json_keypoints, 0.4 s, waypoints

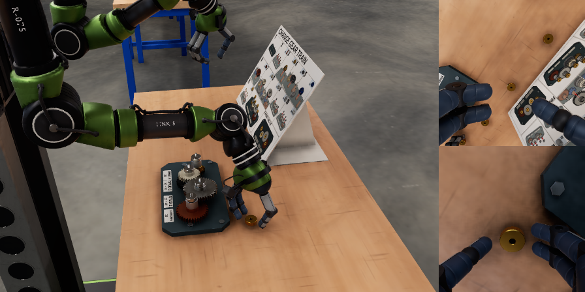R 466 -199 22, 0 0 -100, -69 73 -1, 42, tips 0 -30 145, 12 29 146, -12 29 147. L 419 202 251, 0 0 -100, 85 52 0, 38, tips 0 28 130, 12 -27 130, -12 -27 131. Base. Camera 327 -951 698, 8 84 -53, 99 -10 -2
{"right": {"points": [465.6, -198.2, 142.1, 487.5, -221.3, 22.3, 444.9, -175.9, 21.9], "thumb": [0.0, -30.2, 145.2], "index": [11.5, 28.8, 146.3], "middle": [-11.5, 29.4, 147.1]}, "left": {"points": [418.7, 202.4, 371.5, 443.3, 217.3, 251.5, 394.1, 187.3, 251.5], "thumb": [0.0, 27.9, 129.7], "index": [11.5, -26.7, 130.4], "middle": [-11.5, -26.9, 130.8]}, "base": [0.0, 0.0, 0.000]}

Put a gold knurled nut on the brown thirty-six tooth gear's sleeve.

{"right": {"points": [466.9, -197.8, 136.9, 489.0, -221.0, 17.1, 446.2, -175.4, 16.7], "thumb": [0.0, -30.7, 145.3], "index": [11.5, 28.7, 146.3], "middle": [-11.5, 29.3, 147.2]}, "left": {"points": [418.7, 202.4, 371.4, 443.1, 217.2, 251.4, 394.2, 187.4, 251.5], "thumb": [0.0, 27.6, 129.9], "index": [11.5, -26.8, 130.3], "middle": [-11.5, -26.9, 130.6]}}
